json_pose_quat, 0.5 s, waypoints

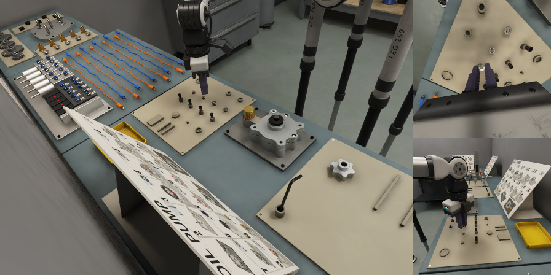R 626 -107 47, 0 0 -100, 50 87 0, 14. Base. Camera 923 521 527, -28 -65 -71, -85 51 -13
{"arm": {"position": [0.626, -0.107, 0.047], "rotation": [0.002, -0.257, -0.966, -0.002], "gripper": 0.014}, "base": [0.000, 0.000, 0.000]}

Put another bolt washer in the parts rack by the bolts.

{"arm": {"position": [0.632, -0.118, 0.025], "gripper": 0.012}}
